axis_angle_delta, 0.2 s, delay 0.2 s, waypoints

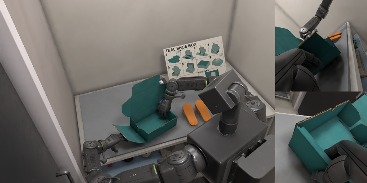R 522 -92 41, 4 -12 -99, -23 97 -12, 4, tips 15 31 104, 20 49 105, 4 47 102, -10 44 101, -23 47 91. L 484 257 76, 4 -47 -88, -6 88 -47, 66, tips 13 0 105, 18 -78 106, 3 -78 106, -11 -79 102, -24 -80 90. Base. Camera -301 579 1203, 64 -38 -67, -57 -81 -9

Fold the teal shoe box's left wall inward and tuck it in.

right position: 0.0 0.0 -0.6; rotation: -0.90 0.18 0.39 0.5; gripper: 0.0; thumb: 0.0 3.1 -1.7; index: -0.4 -1.7 -0.8; middle: 0.0 -0.4 -0.2; ring: 0.0 -0.2 -0.1; little: 0.0 0.0 0.0
left position: 0.1 0.0 0.0; rotation: 0.58 -0.54 0.61 0.3; gripper: 6.6; thumb: 0.0 0.0 0.0; index: 0.0 0.0 0.0; middle: 0.1 -0.2 -0.1; ring: 0.0 0.0 0.0; little: 0.0 0.0 0.0
base: 0.0 0.0 0.0
